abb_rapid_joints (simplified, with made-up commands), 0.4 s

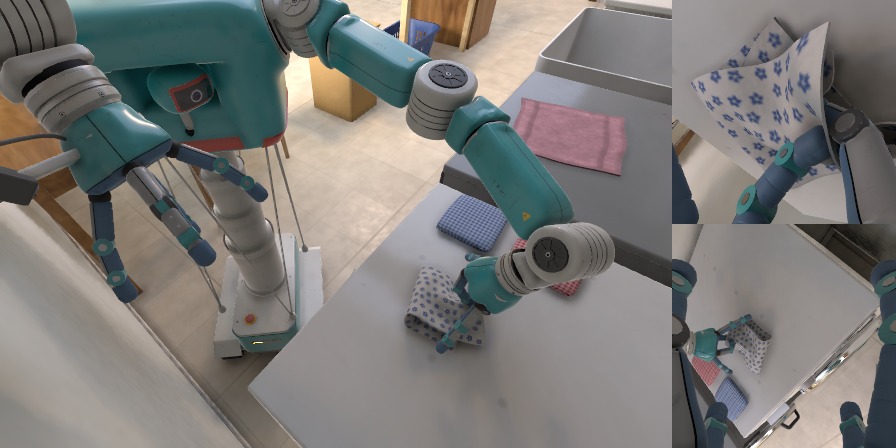R joints 107 7 -56 49 79 -73 -149, 558 165 327, 40 44 -80, -70 -42 -58, 126, tips 0 -73 123, 73 0 123, 0 73 124, -73 0 123. L joints 63 57 -62 34 -72 99 46, 501 484 36, -23 -40 -89, 47 75 -46, 0, tips 0 17 125, 92 0 111, 0 25 93, -93 0 111. Torso joints 450. Camera 768 296 572, -65 1 -76, 8 100 -6
T_ROB_R: MoveAbsJ [107.0,6.7,-56.1,48.7,79.1,-72.8,-148.7], v10, fine, tool0;
T_ROB_R: g_MoveTo 126.1;
T_ROB_R: Set_thumb [0.0,-72.9,122.8];
T_ROB_R: Set_index [72.6,0.0,123.0];
T_ROB_R: Set_middle [0.0,72.7,123.6];
T_ROB_R: Set_ring [-72.6,0.0,123.0];
T_ROB_L: MoveAbsJ [63.0,56.9,-61.9,34.0,-72.1,98.6,46.2], v10, fine, tool0;
T_ROB_L: g_MoveTo 0.0;
T_ROB_L: Set_thumb [0.0,16.9,124.6];
T_ROB_L: Set_index [92.4,0.0,111.2];
T_ROB_L: Set_middle [0.0,25.0,92.9];
T_ROB_L: Set_ring [-92.8,0.0,111.3];
Set_torso [450.0];

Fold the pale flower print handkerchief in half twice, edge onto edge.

T_ROB_R: Set_thumb [0.0,-73.4,123.1];
T_ROB_R: Set_index [72.9,0.0,123.2];
T_ROB_R: Set_middle [0.0,72.8,123.7];
T_ROB_R: Set_ring [-72.9,0.0,123.2];
T_ROB_L: MoveAbsJ [59.1,65.0,-59.7,54.4,-69.2,95.4,57.8], v300, fine, tool0;
T_ROB_L: Set_thumb [0.0,-3.6,115.4];
T_ROB_L: Set_index [92.7,0.0,111.0];
T_ROB_L: Set_middle [0.0,31.8,87.2];
T_ROB_L: Set_ring [-93.5,0.0,111.1];
